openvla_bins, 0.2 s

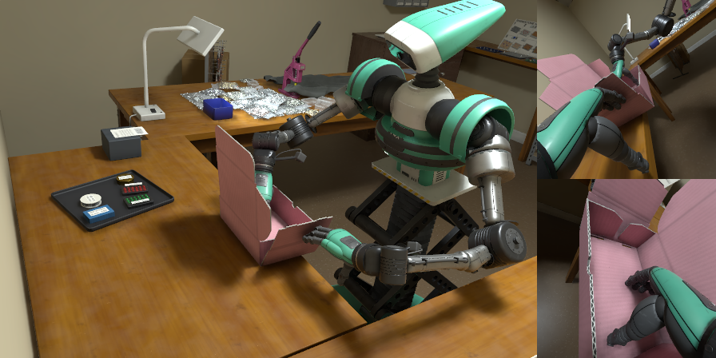R -19 117 1284, -9 89 44, -9 44 -89, 87, tips 14 -4 125, 21 97 126, 3 98 125, -13 99 122, -28 98 106. L 140 188 1084, -34 56 75, 44 80 -39, 96, tips 16 12 123, 21 -106 124, 4 -101 125, -12 -107 122, -28 -106 101. Base. Camera 1525, 8 -89 -46

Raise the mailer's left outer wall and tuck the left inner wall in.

128 128 128 128 128 128 227 128 128 128 128 128 128 128 128 128 128 128 128 128 128 128 128 128 128 128 128 128 255 128 128 128 128 128 128 128 126 129 128 128 128 128 129 128 128 128 128
